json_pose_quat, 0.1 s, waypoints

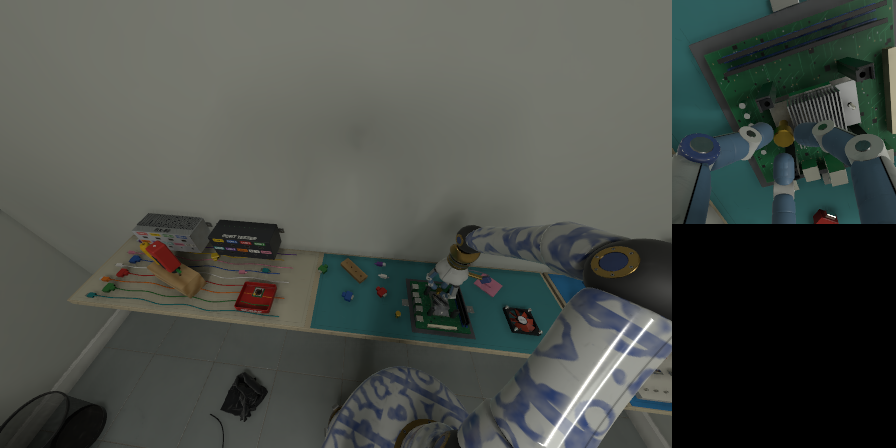R 510 26 64, 0 -1 -100, -87 49 0, 21, tips 0 -19 147, 16 9 146, -16 9 146. Base. Head 25 45. Camera 14 186 754, 64 30 -71, 42 -91 0
{"arm": {"position": [0.510, 0.026, 0.064], "rotation": [0.003, 0.506, -0.863, 0.003], "gripper": 0.021, "thumb": [0.000, -0.019, 0.147], "index": [0.016, 0.009, 0.146], "middle": [-0.016, 0.009, 0.146]}, "base": [0.000, 0.000, 0.000], "head": [0.438, 0.787]}

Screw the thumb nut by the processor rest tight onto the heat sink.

{"arm": {"rotation": [0.001, 0.698, -0.716, 0.001], "index": [0.015, 0.009, 0.146], "middle": [-0.016, 0.008, 0.146]}}
